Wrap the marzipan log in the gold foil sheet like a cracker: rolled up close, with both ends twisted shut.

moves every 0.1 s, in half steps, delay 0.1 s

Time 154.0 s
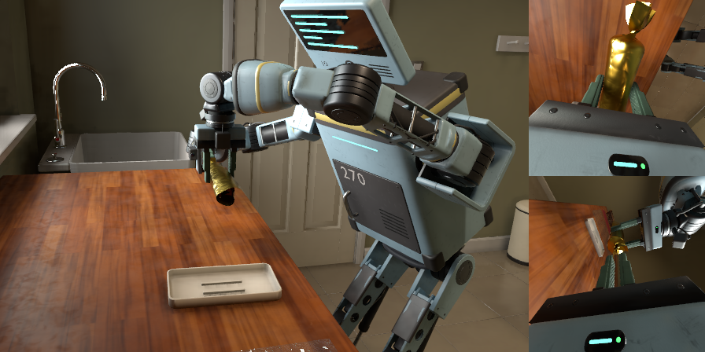C517 R468585565526499403496400500011e493595684 L476587532499600501597500526045e542529493

hold
hold
R500500502502500496540 L500496500500496500500
R500500504503500490540e502504498 L500498500500490500500
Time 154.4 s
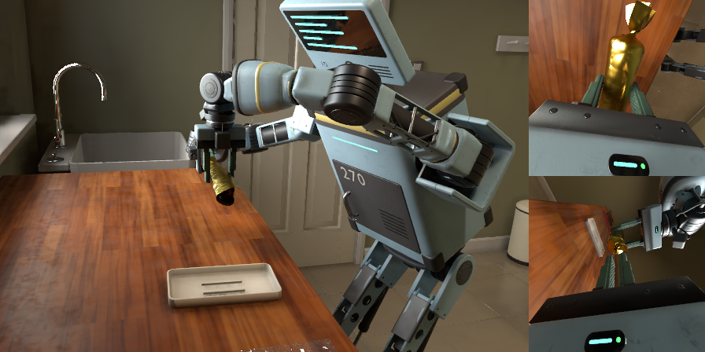C517 R468585565526500403495400499015e493595684 L476587532499600501596500527045e542529493

R500500504503500486540 L500498500500486500500
R498502504504500484540e504506498 L500498500500486500500
R497502506504500484540 L500498500500484500500
R499500506504500482527 L500498500500482500500
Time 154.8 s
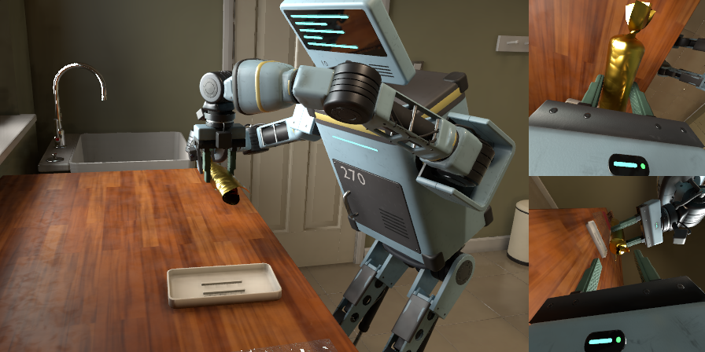C517 R468585566526499403484401496072e494596684 L476587532499600501593500537045e542528493

R499502506506500481500 L500498500500482500500
R497500506506500481500 L500498500500480500500
R497500506506500479500 L500498500500478500500
R497502506507500477500 L500498500500478500500
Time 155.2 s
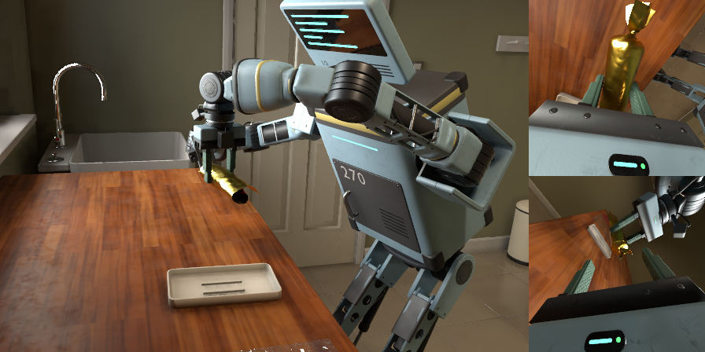C517 R467585567526500403469405492085e494594685 L476587532499600501586500551045e542528494

R497502508507500477500 L500498500500476500500e503490506
R497502508507500477500 L500498500500476500500
R497500508507500475500 L502498500500474500500
R499500508507500473500 L502500500500472500500
